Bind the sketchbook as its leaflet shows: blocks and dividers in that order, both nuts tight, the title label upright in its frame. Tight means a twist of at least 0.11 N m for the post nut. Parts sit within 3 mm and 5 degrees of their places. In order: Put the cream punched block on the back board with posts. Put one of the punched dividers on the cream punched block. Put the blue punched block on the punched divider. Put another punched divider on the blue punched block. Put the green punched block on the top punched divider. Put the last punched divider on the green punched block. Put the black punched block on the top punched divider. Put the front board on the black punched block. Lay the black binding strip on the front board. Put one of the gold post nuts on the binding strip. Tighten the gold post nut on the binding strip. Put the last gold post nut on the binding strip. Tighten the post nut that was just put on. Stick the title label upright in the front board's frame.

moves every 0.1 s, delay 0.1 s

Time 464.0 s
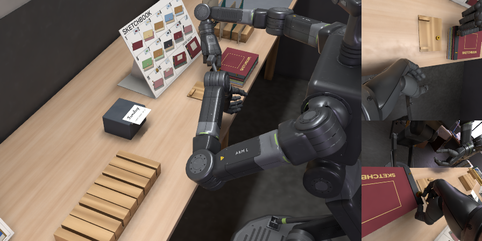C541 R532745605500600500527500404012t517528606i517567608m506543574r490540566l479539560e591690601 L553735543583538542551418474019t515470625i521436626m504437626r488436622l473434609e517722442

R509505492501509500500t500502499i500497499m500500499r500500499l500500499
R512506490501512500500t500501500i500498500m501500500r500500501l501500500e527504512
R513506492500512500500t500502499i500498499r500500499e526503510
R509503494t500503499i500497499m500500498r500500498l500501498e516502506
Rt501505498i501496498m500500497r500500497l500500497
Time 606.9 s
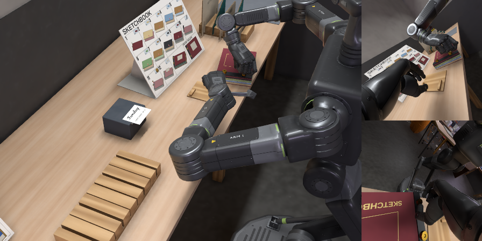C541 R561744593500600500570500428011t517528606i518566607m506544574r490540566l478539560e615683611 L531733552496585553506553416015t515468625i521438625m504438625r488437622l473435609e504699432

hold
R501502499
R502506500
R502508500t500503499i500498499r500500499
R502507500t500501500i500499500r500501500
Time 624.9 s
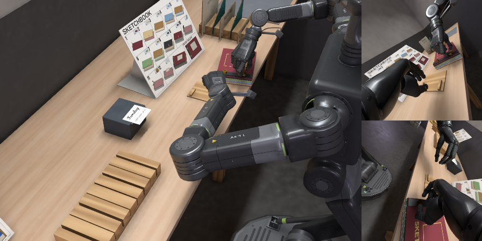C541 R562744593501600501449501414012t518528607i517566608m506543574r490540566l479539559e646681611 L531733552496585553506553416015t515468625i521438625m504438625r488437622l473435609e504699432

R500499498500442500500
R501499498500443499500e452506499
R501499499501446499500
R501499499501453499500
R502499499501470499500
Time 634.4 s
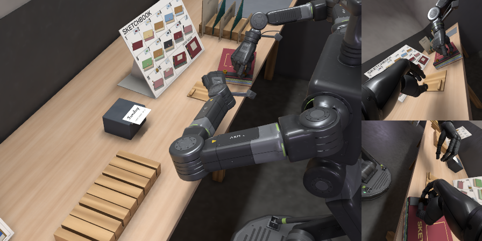C541 R562748594501600500431501427004t517533606i519560608m506544564r491541557l479541551e648681610 L531733552496585553506553416015t515468625i521438625m504438625r488437622l473435609e504699432

R502499499500541500500
R502499499501536500500
R501499498501530501500m500501499r500502499l500501500
R501499498500525501500
R501499498500516500500
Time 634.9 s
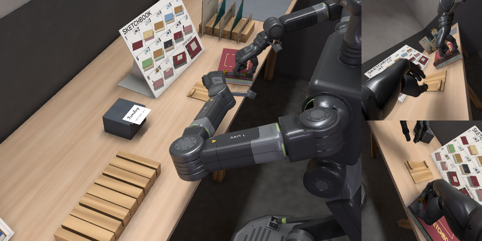C541 R562748594500600500401500484005t517533607i519560608m506545563r490543556l478542551e659677607 L531733552496585553506553416015t515468625i521438625m504438625r488437622l473435609e504699432

R501499498500508499500
hold
hold
hold
Rt501505498i500494497
Rt500501500i500499500
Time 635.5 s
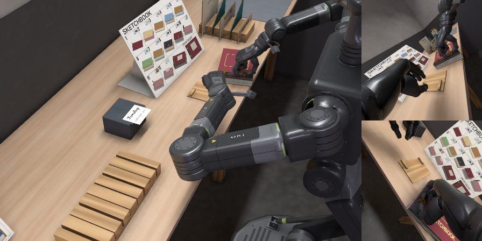C541 R562748594501600499400501496005t517533607i519560608m506545562r490543556l478542551e660676607 L531733552496585553506553416015t515468625i521438625m504438625r488437622l473435609e504699432

Rt500499500i500501500
Rt500498500i500502500
Rt500497501i500502500
Rt500497501i500503500
Rt500497500i499505500m500499504r500499502l500499501
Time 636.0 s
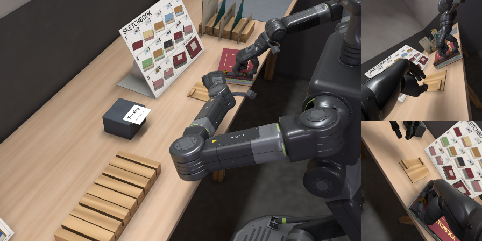C541 R563748594501600499400501495008t517530607i519562608m506545562r490543556l478542551e660676607 L531733552496585553506553416015t515468625i521438625m504438625r488437622l473435609e504699432

Rt500498499i498506499m500499506r500497506l500499503
Rm500500506r500499504l500499504
Ri499501499m500500506r500499506l501497504
R499497499i500499500m500499505r500499505l501499505
R499494499i500498500m500499504l501499504
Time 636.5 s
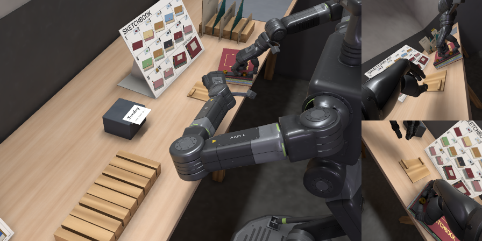C541 R563748594501600499400501495014t517528607i517568607m506545570r490541561l478540555e660676607 L531733552496585553506553416015t515468625i521438625m504438625r488437622l473435609e504699432

R500491499500494500500r500500502
R500491499500481500500r500500501
R500492499500470500500m500500501l500500501
R499495499500464500500
R498497499500460501500
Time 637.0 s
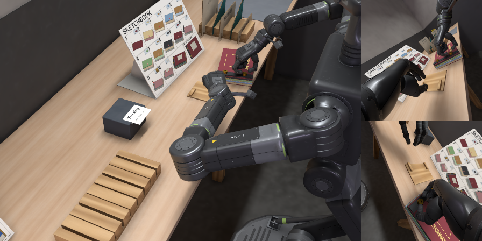C541 R563745594502600500404501472012t517527607i517566607m506543574r490540566l479539559e659676607 L531733552496585553506553416015t515468625i521438625m504438625r488437622l473435609e504699432

R498499498500453501500e473509508
R499499498500447500500
R499498498500443500500
R500499497500442500500e451512506
R500499497500443500500
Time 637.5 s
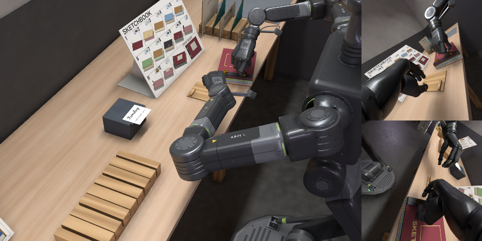C541 R562744594500600500459501409012t517528607i517566607m506543574r490540566l479539560e643682611 L531733552496585553506553416015t515468625i521438625m504438625r488437622l473435609e505699432

R500499498500443499500
R501500498501444499500
R501499499501447500500e460503496
R501499499501461499500
R501499499501479499500
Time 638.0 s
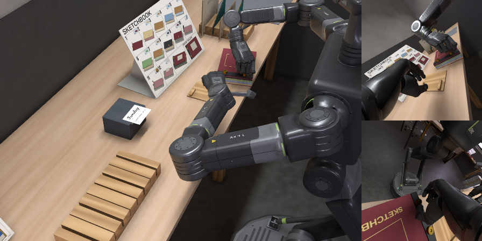C541 R562744593499600499554500416012t517528607i517566607m506543574r490540566l479539560e620686611 L531733552496585553506553416015t515468625i521438625m504438625r488437622l473435609e504699432

hold
R501499499501498500500
R501499499501499500500
hold
hold
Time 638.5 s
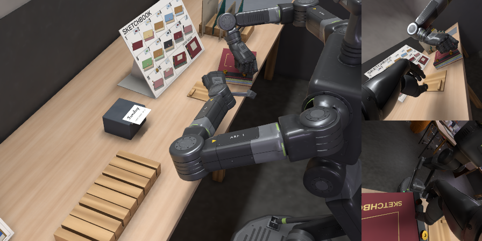C541 R562744593500600500570500428012t517528607i517566607m506543574r490540566l479539560e617686610 L531733552496585553506553416015t515468625i521438625m504438625r488437622l473435609e505699432

R500503499t500501500
R500507499t501503499i501497499m500500499r500500499l500500499
R501508499t500501500i500499500m500501500r499500500l501500500
R501507499t501504499i501496499m500500499r500500499l500500499
R501504499t500500501i500500501m500500501r500500501l500500501
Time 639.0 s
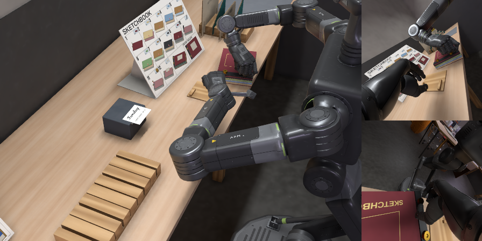C541 R562747593500600500570500428010t517529606i518565607m506544573r490540565l479539559e616687610 L531733552496585553506553416015t515468625i521438625m504438625r488437622l473435609e505699432

Rt500501499i500498499m500499500r501500500l500500499
Rt500504498i500496498m500500497r500501498l500501498
Rt501508497i501492497m500500497r500500497l501500497
Rt501508497m500500497r500500497l501501497
R501498498500504500500t501508497i501493498m500500497r500500497
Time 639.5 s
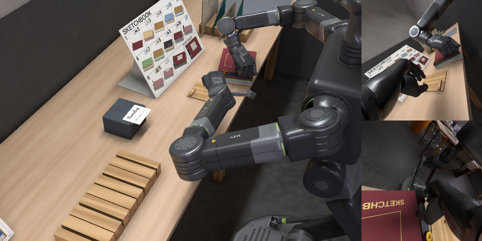C541 R562748593500600500570500428005t518532605i518561606m506543571r490541564l479540557e616687610 L531733552496585553506553416015t515468625i521438625m504438625r488437622l473435609e505699432

R500499498500522500500m500500497r500500497l500500498
R500499499500540500500t501509496i501493497m500500497r500500497l500500498
R501499500500550500500m500500497r500500497l500500498e536493505
R501499499500553500500m500500497l500501498
R501499499500554500500m500500497r500501498l500501498
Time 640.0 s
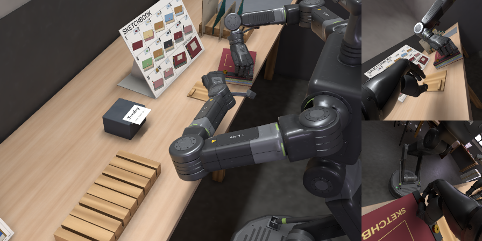C541 R562748593501600500538500408004t517533606i518560607m506543567r491540560l479540554e625686611 L531733552496585553506553416015t515468625i521438625m504438625r488437622l473435609e504699432

R501499499500554501500
R501499499501554501500m500501498r499501498l500501498
R502499499501553500500
R501499498500550500500
R501499498500545501500m500501500r500502499
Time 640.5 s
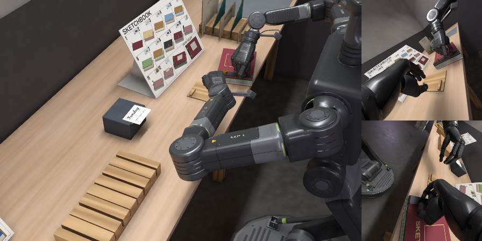C541 R562748594501600501438501421004t517533606i518560607m506544563r490541557l478542551e648681610 L531733552496585553506553416015t515468625i521438625m504438625r488437622l473435609e504699432

R501499498500540501500
R501499498500536501500
R501499497500531500500
R500499497500526500500
R500499497500517500500
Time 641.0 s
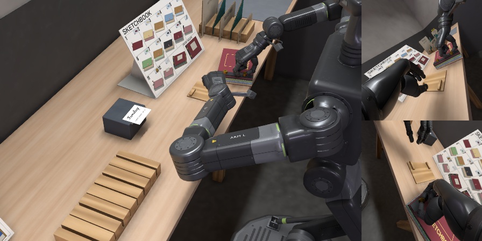C541 R563748594501600500402501479005t517533606i518561607m506545563r490543556l478542551e659677607 L531733552496585553506553416015t515468625i521438625m504438625r488437622l473435609e504699432

R500499498500509500500
R500499498
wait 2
Rt501505498i501495498
Rt500501500i500499500
Rt500499500i500501500
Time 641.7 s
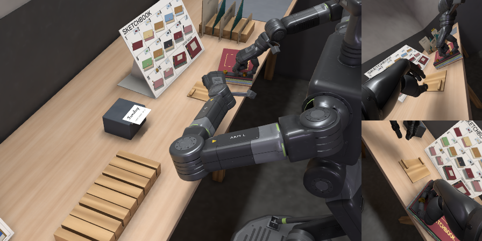C541 R563748594501600499400501495005t517533606i518561607m506545563r490543556l478542551e660676607 L531733552496585553506553416015t515468625i521438625m504438625r488437622l473435609e504699432

Rt500498500i500502500
Rt501497501i500502500
Rt500497501i499503500
Rt500497500
Ri500502500m500499505r500498504l500499504
Ri500501500
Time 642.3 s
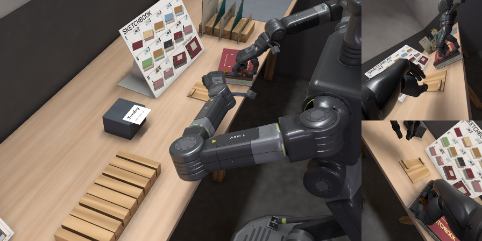C541 R563748594501600499400501495011t517529607i518565607m506545563r490543556l478542551e660676607 L531733552496585553506553416015t515468625i521438625m504438625r488437622l473435609e504699432

Rm500499507r500497504l501497504
R500497499m500500506r500499505l501499504
R500494499m500500505l501499504
R500491499501495500500r500501503
R500491499501483500500i500501500m500500502r500500502l500500502
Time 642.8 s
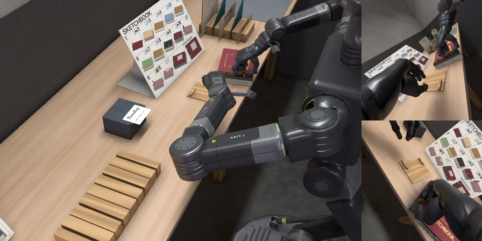C541 R563747594501600500400501494011t517528606i518565607m506544573r490540563l479539558e660676607 L531733552496585553506553416015t515468625i521438625m504438625r488437622l473435609e504699432

R499492499500472500500r500500502
R498494499499464500500l500500501
R498497499499461500500
R499498498500456501500e475506508
R499499498500449501500
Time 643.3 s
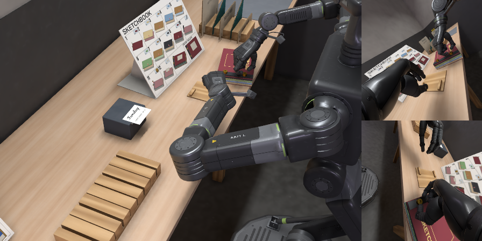C541 R562744594501600500418501442012t517528606i518566607m506544574r490540566l479539559e656678608 L531733552496585553506553416015t515468625i521438625m504438625r488437622l473435609e504699432

R499498498500444501500
R500500497500443500500
R500500497500443499500
R500499498500442499500
R501499498501444499500
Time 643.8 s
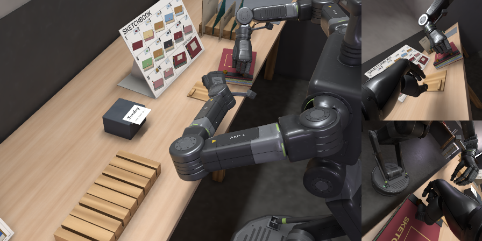C541 R562744593500600500505500400012t517528606i518566607m506544574r490540566l479539559e635684612 L531733552496585553506553416015t515468625i521438625m504438625r488437622l473435609e504699432

R501499498501446500500e459504496
R501499499501458500500
R501499499501476499500
R501500499501490499500
hold
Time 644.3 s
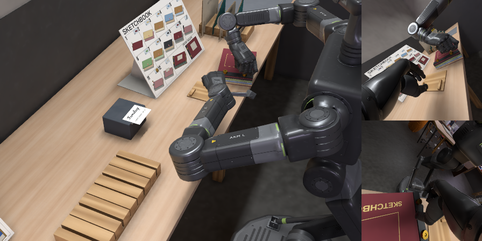C541 R562744593500600499569500427012t517528606i518566607m506544574r490540566l479539559e617686610 L531733552496585553506553416015t515468625i521438625m504438625r488437622l473435609e505699432

hold
hold
R501502499t501501500i500499500
R501506499t500504499i500497499m500500498r500500499l500500499
R501508500t500501500i500499500m499500500r500500501l501500500
R501507500501500500500t500504499i500497499m500500499r500500499l500500499
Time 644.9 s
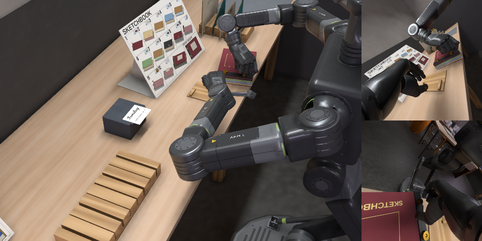C541 R562746593500600500569500428010t517529606i518565607m506544574r490540565l479539559e617687610 L531733552496585553506553416015t515468625i521438625m504438625r488437622l473435609e505699432

R501504499t500498501i500501501m500500501r500500501l500500501
Rt500501500i500498500m501500500r500500499l500500499
Rt501504498i501495498m500500497r500500497l500501498
Rt501509496i501491496l501500497
Ri501493497m500500497r500500497l501501497
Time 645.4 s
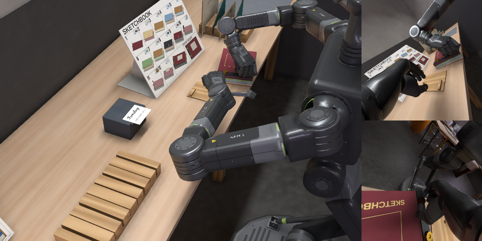C541 R562748593500600501569500428007t517532606i518562607m507544573r490540564l479539558e617688610 L531733552496585553506553416015t515468625i521438625m504438625r488437622l473435609e505699432

R500498499500504500500t501508497i501493498m500500497r500500497
R500498499500521500500m500500497l500500498
R500499499500541500500i501492497m500500497r500500497l500500498
R500499500501551500500t500508497m500500497l500500498e537495504
R501499500501553500500t500508496m500500497r500501497l500501498
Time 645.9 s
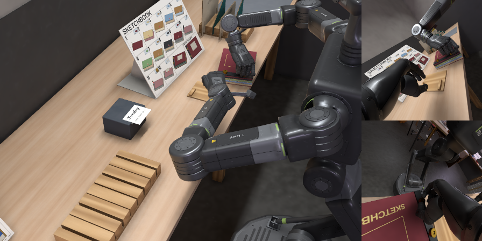C541 R562748593501600500554500416004t518533606i518561607m507544568r490540560l479540555e622688611 L531733552496585553506553416015t515468625i521438625m504438625r488437622l473435609e505699432

R501499500501553501500
R500499500500553501500i502491496m500501498l500501498
R500499500500553501500m500501498r499501499
R501499500500553500500
R501499500501550500500
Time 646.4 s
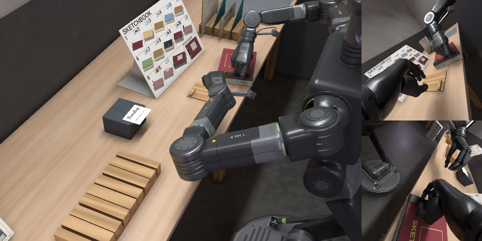C541 R562748594501600500453501412004t518533606i519561607m507545564r490541557l478541551e644683611 L531733552496585553506553416015t515468625i521438625m504438625r488437622l473435609e505699432

R501499500501546500500r500501499
R501499499501541501500
R501499499500535501500
R501499499500529501500
R500499499500524500500
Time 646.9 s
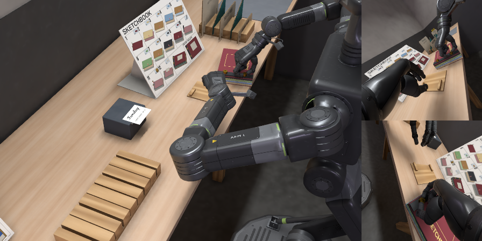C541 R562748594501600500404501471004t518533606i519561607m507545563r490543556l478541551e658677607 L531733552496585553506553416015t515468625i521438625m504438625r488437622l473435609e505699432

R500499499500516500500
R500499499500508500500
hold
hold
Rt501507498i501493497
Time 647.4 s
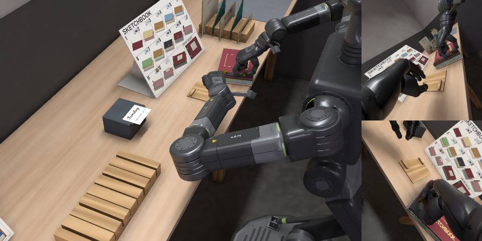C541 R563748594500600499400500495004t518533606i519561607m507545563r490543556l478541551e660676607 L531733552496585553506553416015t515468625i521438625m504438625r488437622l473435609e505699432

Rt500503499i500497499
Rt500499500i500501500
Rt500499500
Rt500498500i500502500
Rt500497500i500503500
Rt500496501i500503500
Rt500497500m500499502r500499502l500499502
Ri499501500m500499506r500499504l500499503 L500499500t500499500i500501500m500501500r500501500l500501500
R500495499i499501500m500498507 L501500506
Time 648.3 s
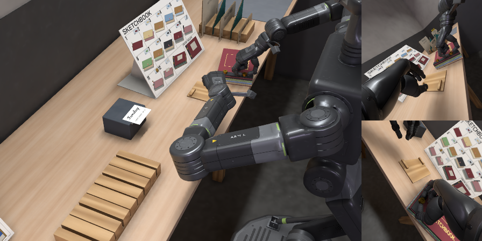C541 R563748594501600499400501495011t518528607i519565607m507544563r490542556l478541551e660676607 L531733552496585553506553416015t515468625i521438625m504438625r488437622l473435609e505699432

R500492499500498500500m500499507r500499506l501499505 L502500515500501500500t500498500i500502500m500502500r500503500l500503500
R500491499500488499500m500500505 L504501526499502500500t500495499i500502500m500501500
R500493499501475500500m500501504r500499505l500500503 L505501533t500498500m500501500
R499495499500466500500r500500502l500500502 L505502537499502500500t500497499i500502499r500502500l500502500
R499497499500463500500r500500502 L505501537t500501500i500501500r500501500l500501500
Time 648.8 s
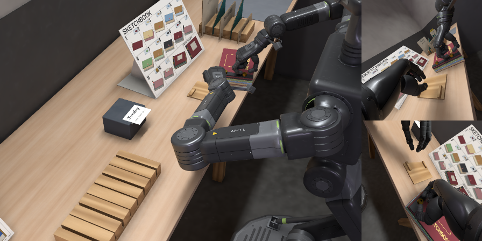C541 R563745594501600500402501478012t518528606i518566607m507543573r490540564l479539558e660676607 L532734562497585552504552415010t515464624i521440625m504439625r488440622l473438609e505699442

R499498498500458500500 L505501537500502500500t500499500r500502500l500502500e508493538
R499499498500452500500l501500501e470511508 L505501538500502500500t501490497i500505499m500503499l500502500
R499499498499449500500 L505501539500502500500t500498500i500503500m500503500
R499498498499448500500 L506501539500502500500t500496499i500503499m500502500
R500500497500450500500e457509505 L505503538499502500500t499506502i500499501m500499501
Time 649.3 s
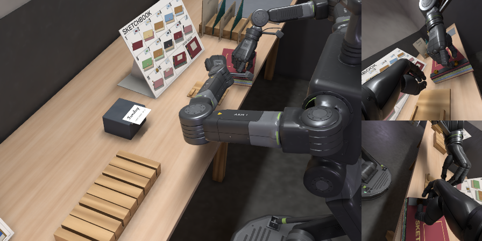C541 R562744594501600500447501415012t518528606i518566607m507544574r490540566l479539559e647681610 L535735582499586551501551414000t516459623i521444625m504442625r488442622l473441609e511695463

R500499498500453500500 L505505537499502500500t500499500i500501500m500501500e522500537
R501498499501466500500 L505508529t501490496i500506498m500503498e522509529
R501499498501481500500 L504511520t500501501i500499500m500502500e519514520
L502509510i500498501e513512511
R501499498500498499500 L502506503t499505502e508511505
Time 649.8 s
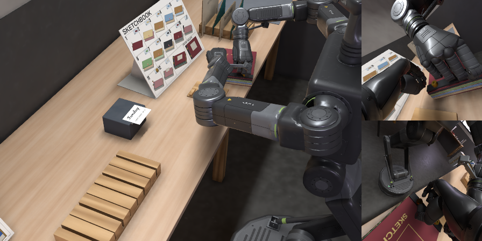C541 R562745593500600500512500401012t518528606i518566607m507544574r490540566l479539559e630684612 L537740600501587550499550413000t516457623i521446625m504444624r488443622l473441609e520695479

L501503499e504508501
L500503498e503508500
L499503498e503507500
L500502498e503507500
L500502499e503505501
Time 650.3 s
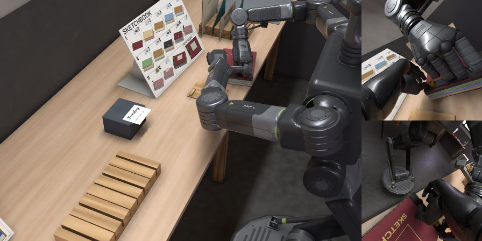C541 R562745593501600500514500401012t518528606i518566607m507544574r490540566l479539559e629685612 L538742601501586550499550414003t515461624i521444626m504444625r488443622l473441609e522699479

Lt500502500e503504502
Lt500503501
Lt500504501
R500499499 Lt500505501
hold
Rt500501500i500499500 Lt500506501
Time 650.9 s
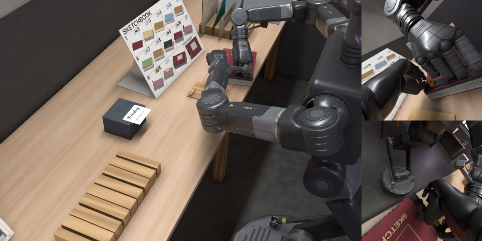C541 R562745593501600500514500401012t518528606i518566607m507544574r490540566l479539559e629685612 L538742601501586550499550414002t515460624i521444626m504444625r488443622l473441609e523701479

R501503499t500502500 L501501498
R501510498t500501500 Lt499506502
R501510498t500504500i500495500 Lt499507502
Rt500504500
Ri501495500 Lt500508502
Rt500499500i501495500
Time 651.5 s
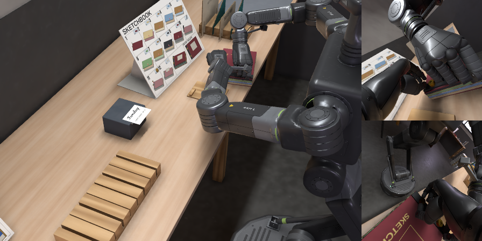C541 R562748593501600500514500401006t518531606i518562607m507544574r490540566l479539559e629686611 L538742601501586550499550414002t515460624i521444626m504444625r488443622l473441609e523701479

Rt500502498i501496498m500500499r500500499 Lt500509502
Rt501510495i502491495m500500497r500500497l500500498
Rt502517492i503486491
Rt502516492m500500497r500500497l500500497 Lt500510503
R500499499500511501500t501515493i503485492m500500497r500500497
R500499500500525500500t501510496i502489495m500500497r500500497l501501498
